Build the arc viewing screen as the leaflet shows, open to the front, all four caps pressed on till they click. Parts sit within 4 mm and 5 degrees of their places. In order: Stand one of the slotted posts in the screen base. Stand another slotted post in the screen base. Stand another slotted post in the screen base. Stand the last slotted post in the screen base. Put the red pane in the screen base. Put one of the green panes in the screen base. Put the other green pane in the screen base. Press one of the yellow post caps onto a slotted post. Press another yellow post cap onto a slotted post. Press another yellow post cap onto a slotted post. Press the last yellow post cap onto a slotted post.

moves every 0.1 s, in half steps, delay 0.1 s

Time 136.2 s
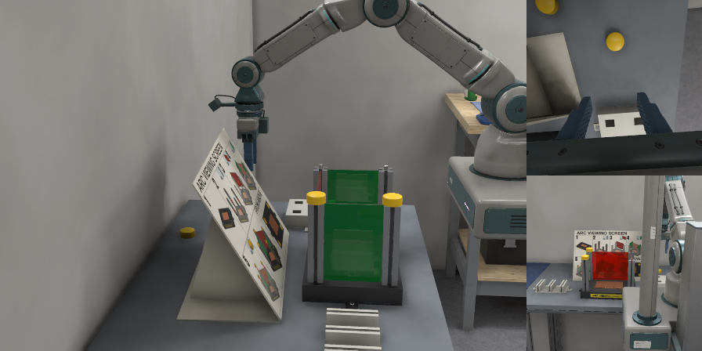C517 R488620653501600500512500599056e566520638

R448558515
R456562513
R468568509
R478572507
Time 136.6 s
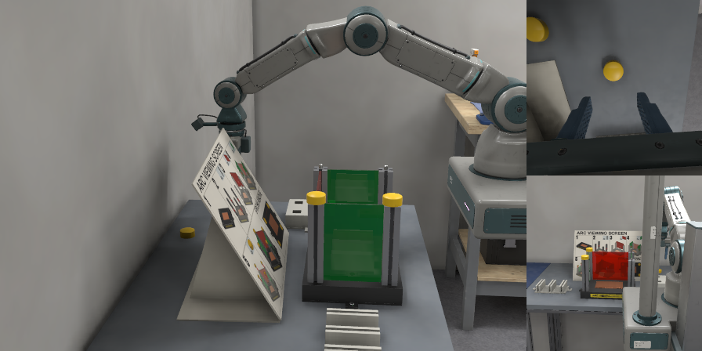C517 R477634656501600499512500599056e556536641

R485576503
R490576499
R493560497
R495536496
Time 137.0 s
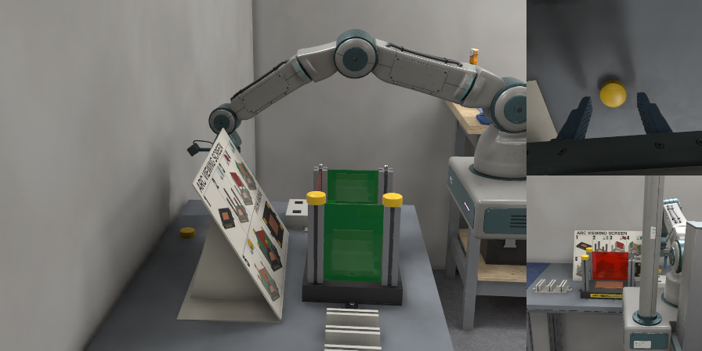C517 R474650657501600500512500599056e551549642

R498516497
hold
hold
hold
hold
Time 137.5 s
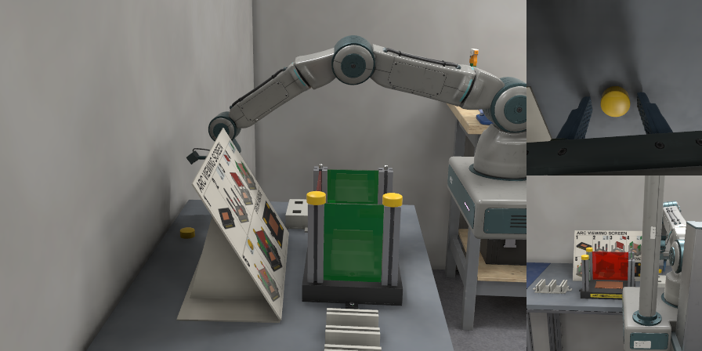C517 R474653656500600500512500599056e550552642

R499502503500500500496
R499504503500500500490
R499502503
hold
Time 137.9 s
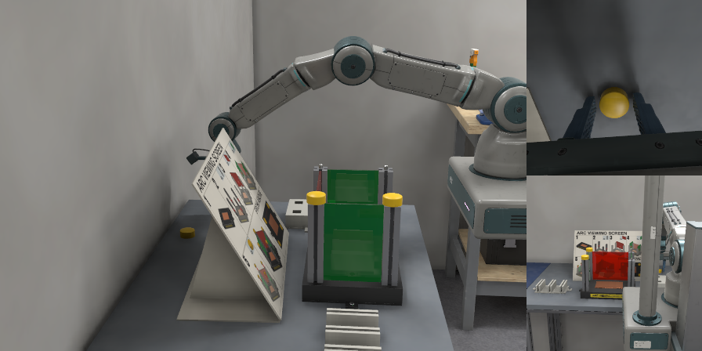C517 R474654657500600500512500599046e550553642

hold
R500500500500500500460
R500500500500500500460
R502500499500500500490
R502500499500500500490
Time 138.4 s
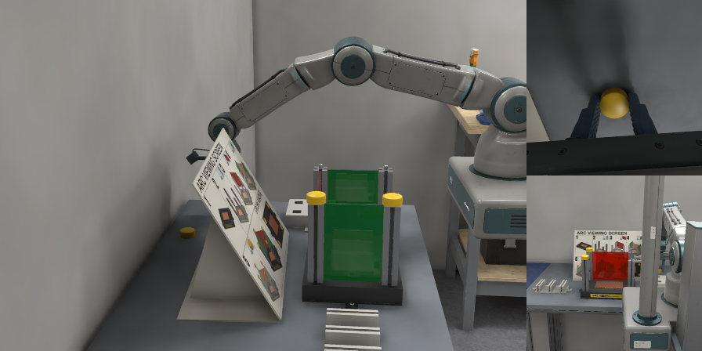C517 R474654657500600500512500599034e550553643

R500500500500500500490
hold
hold
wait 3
R503484501
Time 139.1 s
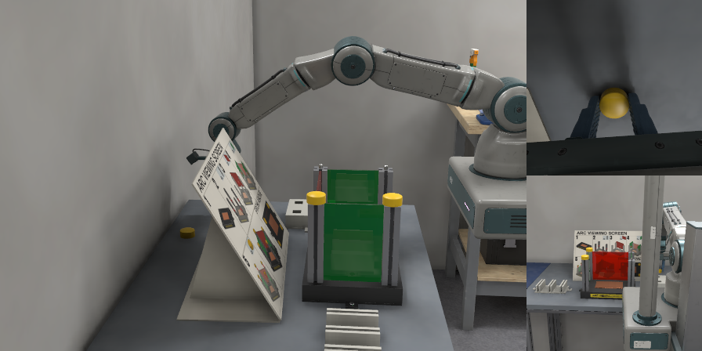C517 R474654657500600500512500599035e550553642

R506466501e504476492
R506444501
R508432502
R514426503
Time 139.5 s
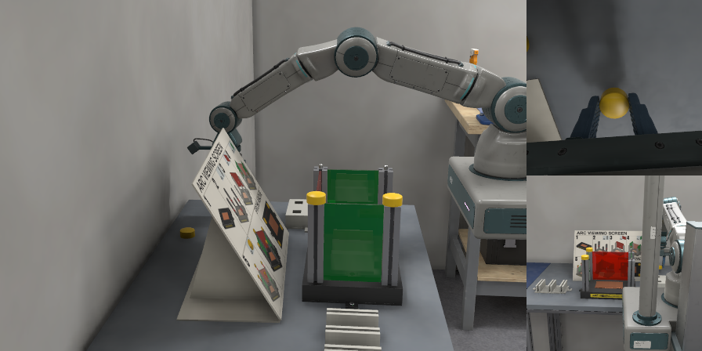C517 R475645657500600500512500599035e551548641

R523428499
R532438491
R542448484
R551456479
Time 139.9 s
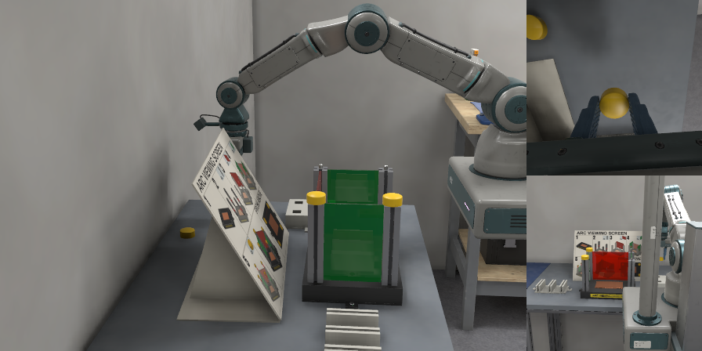C517 R480631656500600500512500599035e557534640

R557458474
R557460474
R556460475
R558460479
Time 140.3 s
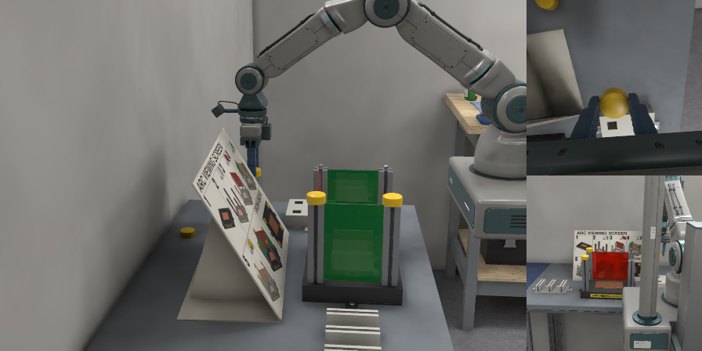C517 R492622651500600500512500599035e566520637

R562460478
R564460477
R562460478
R559458478
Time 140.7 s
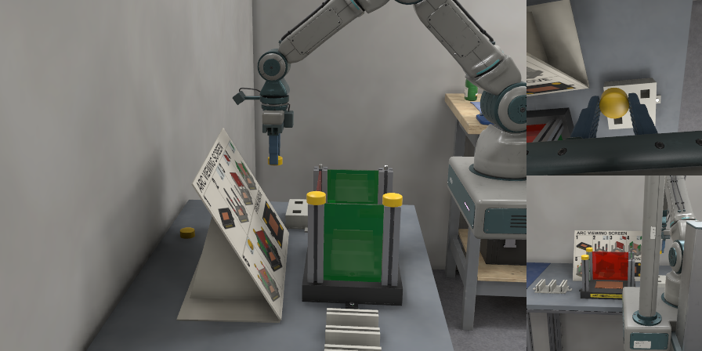C517 R506613646500600500512500599035e578508634

R558458476
R559458473
R559460473
R557462474
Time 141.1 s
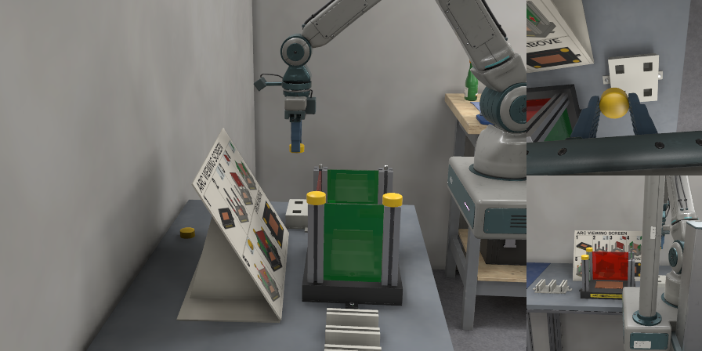C517 R519604640500600500512500599035e591498632

R556462475
R557460474
R558462471
R556470465
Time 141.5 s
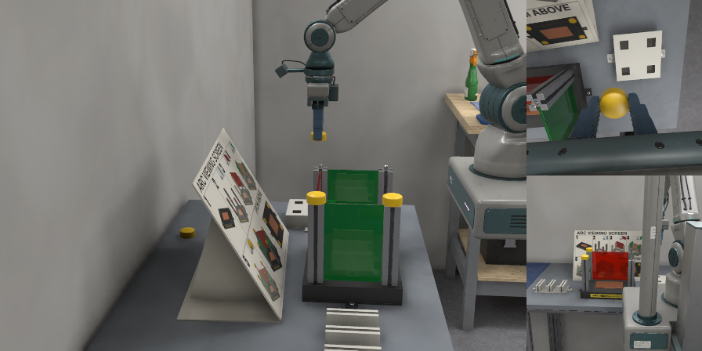C517 R531595635500600500512500599035e605491631

R552480456
R551492447
R551498443
R550500441
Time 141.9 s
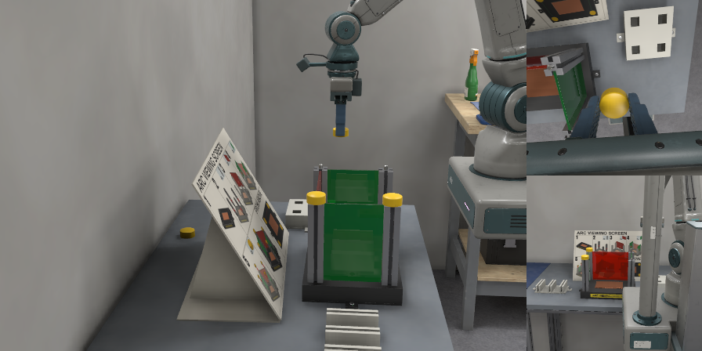C517 R543592624500600500512500599035e617487631

R547498440
R545498441
R544496440
R545498441
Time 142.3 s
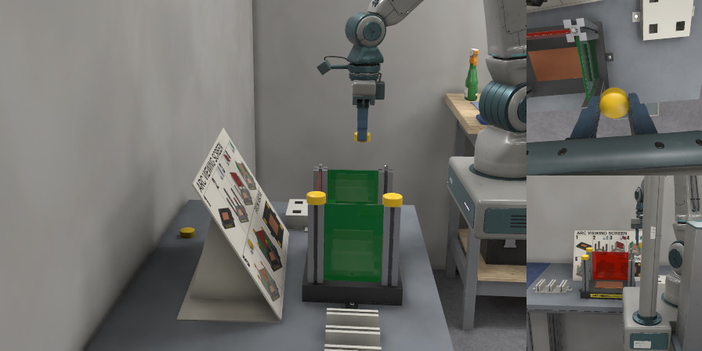C517 R553592611500600500512500599035e624485631

R545502444
R537520454
R526536466
R513538484
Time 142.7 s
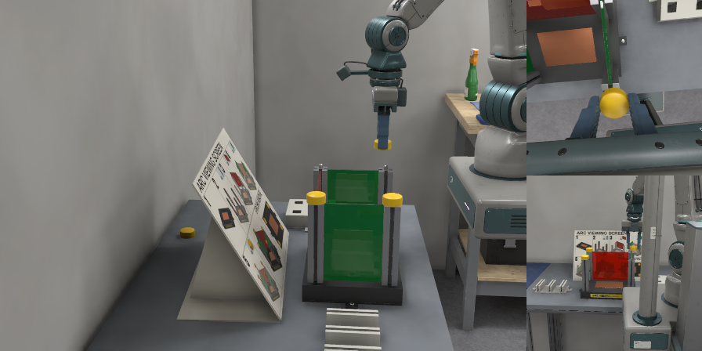C517 R562594600500600500512500599035e628484630

R505532497
R501518502
hold
hold
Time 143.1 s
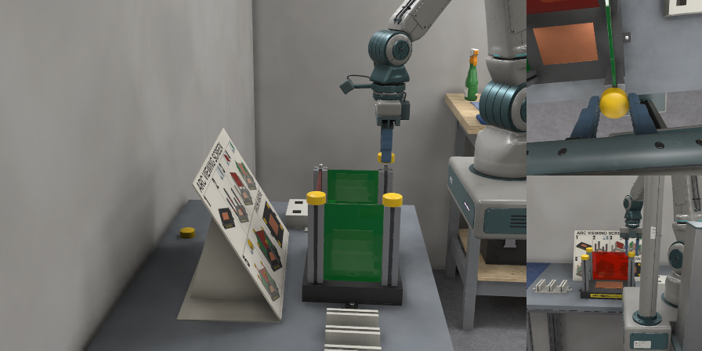C517 R563600599500600500512500599035e625485628

hold
R499500503
R499502503
R499504503
R501506502
R500506500
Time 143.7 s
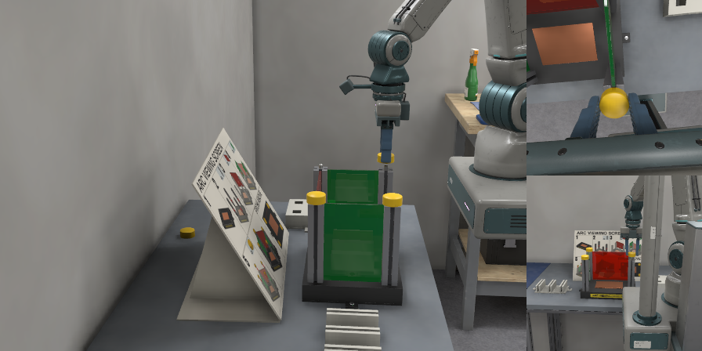C517 R563600600500600500512500599035e625485628

R500504500
R500504500
R500504500
R500504500
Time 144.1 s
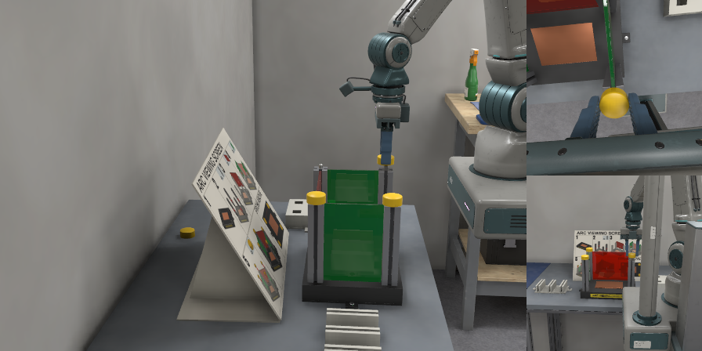C517 R563601600500600500512500599035e624485627

R501506502
R501506502
R500504500
R500506500
